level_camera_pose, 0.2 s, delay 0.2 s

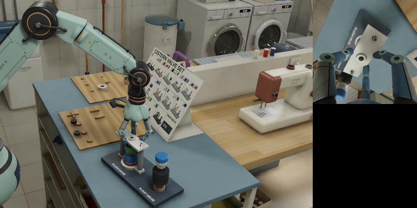R -33 765 1132, -3 100 -2, 77 3 64, 47, tips 0 -39 147, 23 17 144, -22 17 144. Base. Camera 902, 3 48 88, 100 -6 0
R492691533497600498577503564047t500500500i500500500m500500500 B500500500

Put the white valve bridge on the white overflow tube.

R492692533497600498577503564032t500516496i493492497m506490497
